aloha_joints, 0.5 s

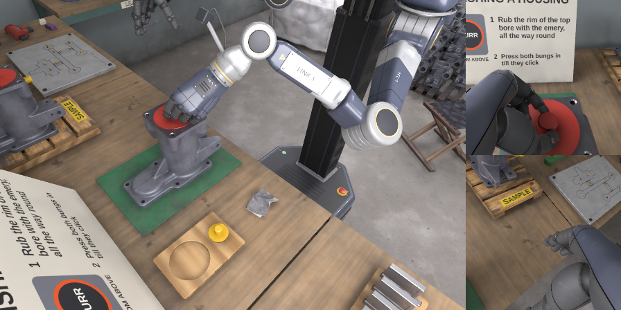R joints 56 99 -58 93 75 -112 99, 500 -294 269, 11 33 -94, 47 -85 -25, 96, tips 15 -12 123, 21 106 124, 4 106 125, -13 107 122, -28 104 102. L joints 11 72 -55 81 38 -74 80, 630 -50 198, 16 -60 -79, -97 -24 -2, 14, tips 15 -25 124, 16 -64 125, 7 -44 65, -10 -42 59, -21 -41 53. Torso joints 479. Camera 891 413 602, -47 -49 -73, -72 69 0
[0.200, 1.259, -0.958, 1.410, 0.659, -1.285, 1.400, 0.14, 0.015, -0.025, 0.124, 0.016, -0.064, 0.125, 0.007, -0.044, 0.065, -0.010, -0.042, 0.059, -0.021, -0.041, 0.053, 0.973, 1.736, -1.008, 1.630, 1.311, -1.959, 1.721, 1.00, 0.015, -0.012, 0.123, 0.021, 0.106, 0.124, 0.004, 0.106, 0.125, -0.013, 0.107, 0.122, -0.028, 0.104, 0.102, 0.479]

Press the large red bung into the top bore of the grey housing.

[0.200, 1.264, -0.953, 1.411, 0.660, -1.290, 1.399, 0.15, 0.014, -0.024, 0.124, 0.015, -0.065, 0.126, 0.007, -0.044, 0.067, -0.010, -0.042, 0.059, -0.022, -0.040, 0.053, 0.974, 1.736, -1.007, 1.633, 1.312, -1.961, 1.723, 1.00, 0.015, -0.012, 0.123, 0.021, 0.106, 0.124, 0.004, 0.106, 0.125, -0.013, 0.107, 0.122, -0.028, 0.104, 0.102, 0.479]
